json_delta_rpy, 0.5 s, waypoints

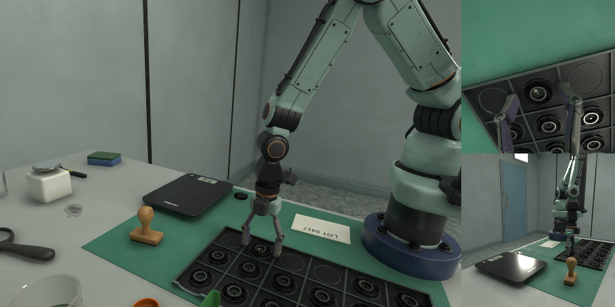R 265 164 20, 0 0 -100, -100 0 0, 54. Camera 142 593 338, 41 -86 -30, -89 -44 6

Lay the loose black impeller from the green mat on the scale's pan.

{"arm": {"position": {"x": 21.4, "y": -32.9, "z": 39.9}, "rotation": {"roll": -0.2, "pitch": -0.1, "yaw": -14.9}}}
